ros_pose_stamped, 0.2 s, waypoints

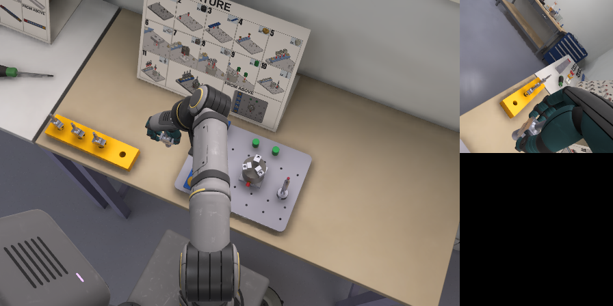R 326 247 175, 0 0 -100, -19 98 0, 29, tips 13 17 106, 18 60 106, 3 59 105. Base. Camera 9 -63 1126, 34 16 -93, 44 -90 1
pose: {position: {x: 0.3257, y: 0.2467, z: 0.1752}, orientation: {x: -0.097, y: 0.995, z: 0.002, w: 0.001}}
gripper: {position: 0.0293}
thumb: {thumb_x: 0.0135, thumb_y: 0.0174, thumb_z: 0.1062}
index: {index_x: 0.0180, index_y: 0.0596, index_z: 0.1056}
middle: {middle_x: 0.0031, middle_y: 0.0591, middle_z: 0.1052}
base: {forward: 0.0000, left: 0.0000, turn_left: 0.000}

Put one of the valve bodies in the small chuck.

pose: {position: {x: 0.3429, y: 0.1906, z: 0.1781}, orientation: {x: -0.077, y: 0.997, z: 0.001, w: 0.001}}
gripper: {position: 0.0142}
thumb: {thumb_x: 0.0137, thumb_y: 0.0302, thumb_z: 0.1040}
index: {index_x: 0.0177, index_y: 0.0528, index_z: 0.1045}
middle: {middle_x: 0.0034, middle_y: 0.0526, middle_z: 0.1035}
base: {forward: 0.0001, left: 0.0001, turn_left: 0.000}
